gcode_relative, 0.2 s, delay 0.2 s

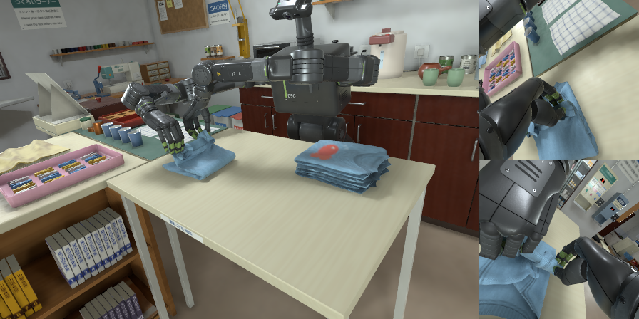R 627 -169 84, -1 24 -97, 4 97 24, 1, tips 16 43 122, 21 60 125, 4 58 125, -12 54 122, -27 56 109. L 496 -171 85, 0 24 -97, -11 96 24, 3, tips 16 -40 123, 21 -59 125, 4 -59 125, -13 -54 122, -28 -56 109. Base. Camera 1148 558 404, -68 -61 -40, -62 77 -11

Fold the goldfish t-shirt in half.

T1 G91 G1 X0.7 Y-8.9 Z-12.8 A0.0 B0.0 C0.0 S0.0
T2 G91 G1 X0.6 Y-8.7 Z-12.3 A0.0 B0.0 C0.0 S0.0
